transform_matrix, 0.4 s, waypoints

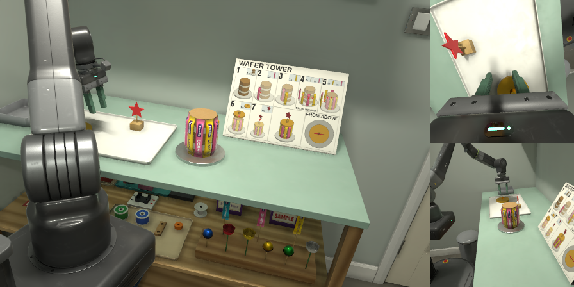R 521 342 110, 6 -18 -98, -100 -3 -5, 45. Base. Camera -304 -429 561, 82 33 -46, 41 -91 9
matrix: 0.020 -0.998 0.058 0.521 -0.984 -0.030 -0.178 0.342 0.179 -0.053 -0.982 0.110; gripper: 0.045
base: 0.000 0.000 0.000

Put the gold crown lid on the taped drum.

matrix: 0.011 -1.000 0.001 0.491 -1.000 -0.011 -0.005 0.431 0.005 -0.001 -1.000 0.080
